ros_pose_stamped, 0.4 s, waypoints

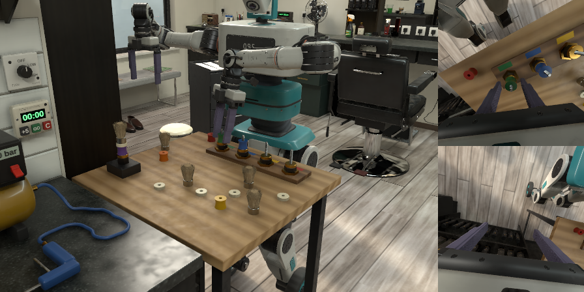R 256 -422 180, 0 0 -100, 0 100 0, 128. L 348 31 61, 18 -7 -98, 37 93 0, 54. Base. Camera 1379 803 542, -74 -56 -37, -61 80 0
right_pose: {position: {x: 0.2559, y: -0.4217, z: 0.1802}, orientation: {x: 0.000, y: 1.000, z: 0.000, w: 0.000}}
right_gripper: {position: 0.1280}
left_pose: {position: {x: 0.3482, y: 0.0308, z: 0.0610}, orientation: {x: 0.187, y: 0.978, z: -0.017, w: 0.093}}
left_gripper: {position: 0.0545}
base: {forward: 0.0000, left: 0.0000, turn_left: 0.000}

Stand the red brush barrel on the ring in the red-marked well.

left_pose: {position: {x: 0.3482, y: 0.0308, z: 0.0974}, orientation: {x: 0.192, y: 0.977, z: -0.018, w: 0.093}}
